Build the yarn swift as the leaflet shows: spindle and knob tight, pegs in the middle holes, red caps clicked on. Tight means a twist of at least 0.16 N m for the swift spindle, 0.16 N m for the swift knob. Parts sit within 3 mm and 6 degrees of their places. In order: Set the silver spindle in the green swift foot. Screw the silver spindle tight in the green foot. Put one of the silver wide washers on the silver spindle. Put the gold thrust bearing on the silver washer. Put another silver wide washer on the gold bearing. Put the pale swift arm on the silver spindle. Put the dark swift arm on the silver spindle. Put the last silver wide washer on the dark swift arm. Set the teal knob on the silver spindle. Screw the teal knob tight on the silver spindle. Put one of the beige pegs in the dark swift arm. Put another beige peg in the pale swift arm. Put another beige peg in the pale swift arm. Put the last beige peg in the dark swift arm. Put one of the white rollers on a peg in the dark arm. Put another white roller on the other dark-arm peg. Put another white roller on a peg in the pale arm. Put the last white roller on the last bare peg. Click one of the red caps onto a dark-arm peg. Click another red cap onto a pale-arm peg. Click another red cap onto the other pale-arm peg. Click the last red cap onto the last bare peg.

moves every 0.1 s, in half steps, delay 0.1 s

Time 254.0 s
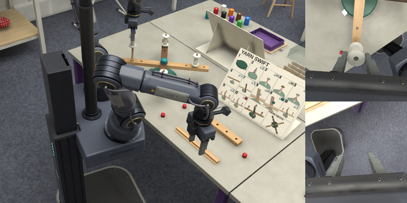C541 R557737463500600500543500410058e480665470 L492750661500600499495499400040e432660623

L498526500
L498532502
L498544502
L500552500
L500560498
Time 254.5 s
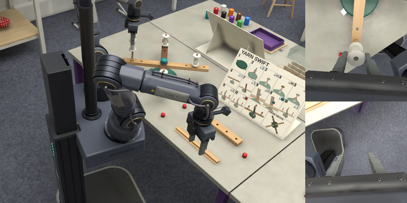C541 R557737463500600500543500410058e480665470 L492759661500600499495499400040e438659625

L498558498
L498548498
L498532500
L498518500
hold
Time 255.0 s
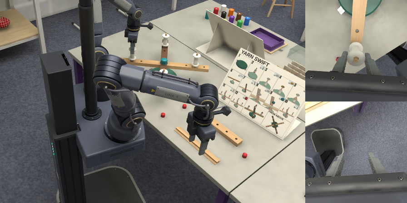C541 R557737463500600500543500410058e480665470 L492771661500600499495499400041e445660629

hold
L500498500
L500498500502500500517
hold
hold
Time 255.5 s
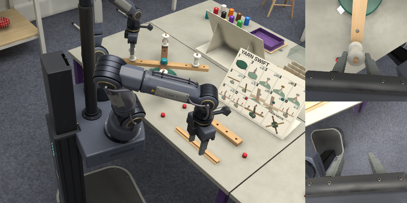C541 R557737463500600500543500410058e480665470 L492771661500600500495500400040e445660629

hold
hold
hold
hold
hold
L500474500
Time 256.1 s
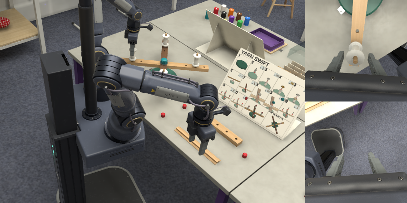C541 R557737463500600500543500410058e480665470 L492771661500600500495500400057e445660628

L500448496
L504432482500506498500
L508432459498510500480
L511452429498514500500
L514476403500516500500
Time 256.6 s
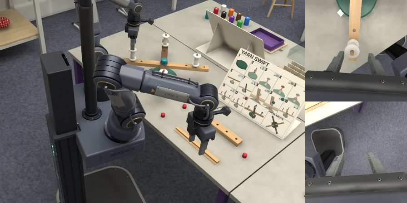C541 R557737463500600500543500410058e480665470 L494758656501600500490500400057e433660624

L513498389500518500500
L515510389498518500500
L521516390498516500500
L527516392498516500500
L535518391498518500500
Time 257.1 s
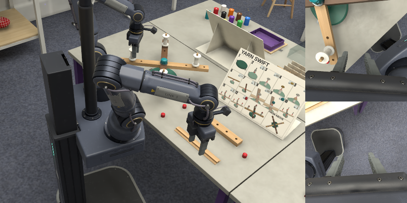C541 R557737463500600500543500410058e480665470 L497758631501600501477501403037e430660624

L540520397498518500500
L550520404498516500500
L559518411498516500500
L568516416498516500500
L574518421498518500500
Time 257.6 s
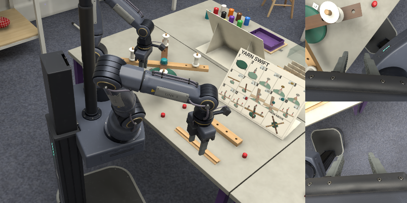C541 R557737463500600500543500410058e480665470 L509763606500600501462501407037e448658625

L577528427498518500500e616506467
L577542433498516500500
L570560441498516500500
L561574448498518498500
L542586460500518498500
